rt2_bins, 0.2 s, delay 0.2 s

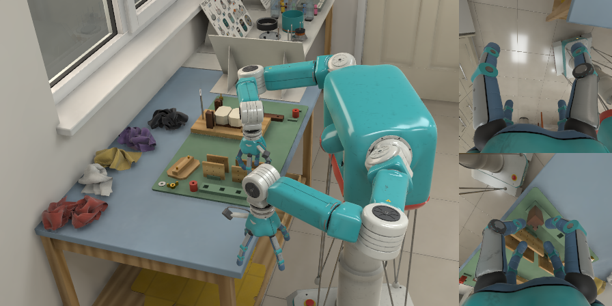R 374 -64 134, 0 0 -100, 93 -36 0, 45, tips 0 -29 123, 29 0 123, 0 30 123, -30 0 123. L 384 397 217, 0 0 -100, 51 -86 0, 126, tips 0 73 123, 73 0 123, 0 -73 123, -73 0 123. Base. Camera 460 1419 1224, -1 -82 -57, -100 5 -6

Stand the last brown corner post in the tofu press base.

0 128 128 123 128 128 128 163 128 128 128 128 128 128 128 128 128 128 128 128 128 128 128 128 128 128 0 128 128 128 128 128 128 128 128 128 128 128 128 128 128 128
